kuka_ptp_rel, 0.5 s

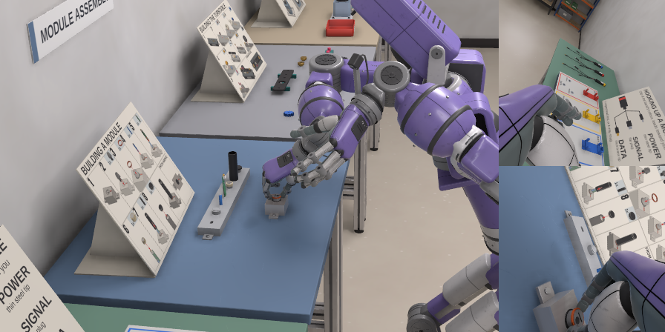R joints 123 16 -102 116 -136 94 -109, 494 7 45, 19 -40 -90, 92 39 2, 9, tips 15 29 124, 15 63 126, 6 44 68, -10 42 60. L joints 106 111 -32 132 -110 92 -33, 378 482 372, 90 2 -43, 14 -95 26, 96, tips 15 12 123, 21 -106 124, 4 -106 125, -13 -107 122. Torso joints 362. Base. Camera 203 1880 988, 17 -89 -41, -99 -17 -5

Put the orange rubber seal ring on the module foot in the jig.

R: GRIP(13.0)
R: SET_thumb({thumb_x -1.3, thumb_y -8.9, thumb_z 2.0})
R: SET_index({index_x -0.9, index_y 8.6, index_z 1.6})
